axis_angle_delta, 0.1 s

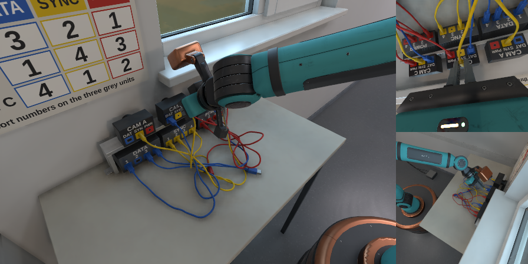R 596 511 162, 70 23 -67, -31 95 0, 11. Camera 131 655 506, 70 -26 -66, -37 -93 -3

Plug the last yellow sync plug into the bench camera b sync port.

position: 0.1 -0.1 -0.9; rotation: -0.17 0.99 -0.01 0.8; gripper: 0.0
